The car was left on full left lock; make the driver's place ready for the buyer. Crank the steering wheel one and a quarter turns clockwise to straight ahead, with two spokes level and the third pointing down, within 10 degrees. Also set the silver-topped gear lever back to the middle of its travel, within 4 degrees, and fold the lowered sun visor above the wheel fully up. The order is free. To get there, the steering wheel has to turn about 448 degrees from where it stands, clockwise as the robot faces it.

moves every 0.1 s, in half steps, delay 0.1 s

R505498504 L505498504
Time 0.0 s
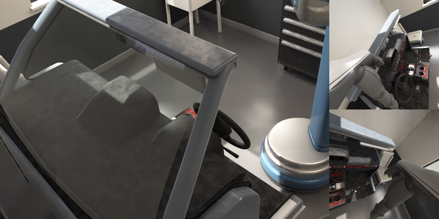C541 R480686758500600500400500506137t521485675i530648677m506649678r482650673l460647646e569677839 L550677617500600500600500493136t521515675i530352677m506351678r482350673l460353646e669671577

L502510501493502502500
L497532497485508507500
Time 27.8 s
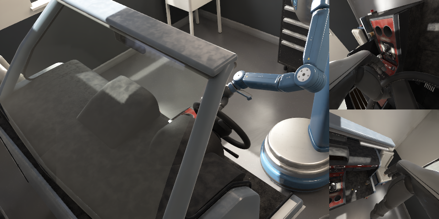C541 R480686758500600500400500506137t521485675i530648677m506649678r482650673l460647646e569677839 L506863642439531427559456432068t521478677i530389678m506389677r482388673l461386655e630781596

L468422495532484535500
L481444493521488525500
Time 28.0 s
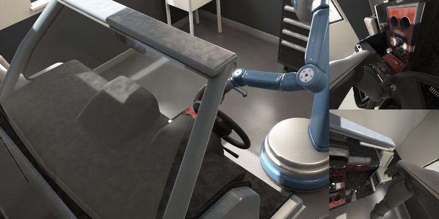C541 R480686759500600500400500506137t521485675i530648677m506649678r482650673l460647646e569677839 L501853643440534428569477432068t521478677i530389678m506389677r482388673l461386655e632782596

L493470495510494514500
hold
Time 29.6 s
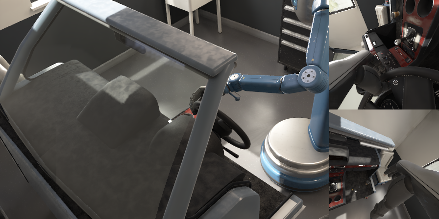C541 R480686758500600500400500506137t521485675i530648677m506649678r482650673l460647646e569677840 L491850634439534428574492433022t521457678i530414679m506414678r482415673l461412655e633783596

L503500503498500499500t503470489i499513495m500506497r500500499
L509514510490504492500t503473490r501504498e483498506
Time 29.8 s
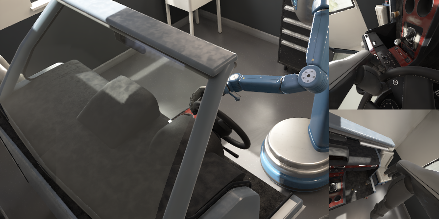C541 R480686758500600500400500506137t521485675i530648677m506649678r482650673l460647646e569677839 L491851633439534428574492434021t521455676i530413677m506411677r482413673l461411655e633782596

L515534516481510482500t503474491i499515495m500507498r501506498l500502500e476496506
R502498507 L530560517470516472500e474498507
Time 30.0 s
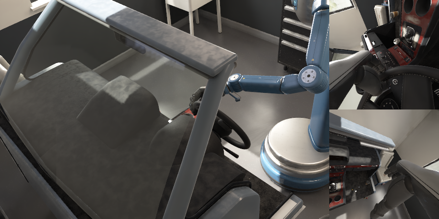C541 R480686758500600500400500506137t521485675i530648677m506649678r482650673l460647646e569677839 L491851632440534428574491434018t521452675i530413677m506412676r482413673l461410655e632782596

R502498505 L541578515462520465500e473498509
L556592506454524457500i500515495
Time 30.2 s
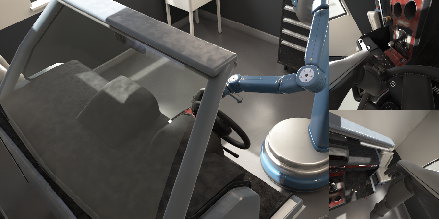C541 R480686758500600500400500506137t521485675i530648677m506649678r482650673l460647646e569677840 L493855633439532427570480432018t521452675i529413677m506413676r482414672l461411655e630781596

L568594495450528452500
R506498502 L580590480447528448500
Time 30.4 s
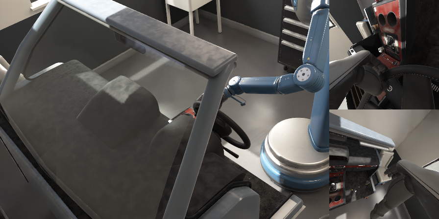C541 R480686759500600500400500506137t521485675i530648677m506649678r482650673l460647646e569677839 L498866633437528427559455432018t521452675i529414677m506413676r482414672l461412655e628780596

L586582468447528448500
L591570455447528448500
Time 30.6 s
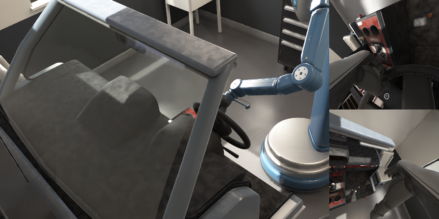C541 R480686758500600500400500506137t521485675i530648677m506649678r482650673l460647646e569677839 L505875631434524429542433438018t521452675i530414677m506413677r482414672l461412655e626779596

L595558445447526448500
R507496505 L596542435445526448500
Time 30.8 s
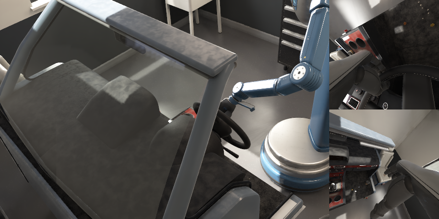C541 R479686758500600500400500506137t521485675i530648677m506649678r482650673l460647646e569677839 L512882626431522431523417450018t521452675i530414677m506413677r482414672l461412655e624777596

L595526427445526448500
L594510418445524448500
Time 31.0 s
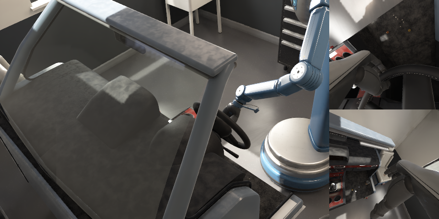C541 R479686758500600500400500506137t521485675i530648677m506649678r482650673l460647646e569677840 L519886621429521433509408462018t521452675i530414677m506413677r482414672l461412655e624775595

L589494414444524449500e492472486
L582476411444524449500
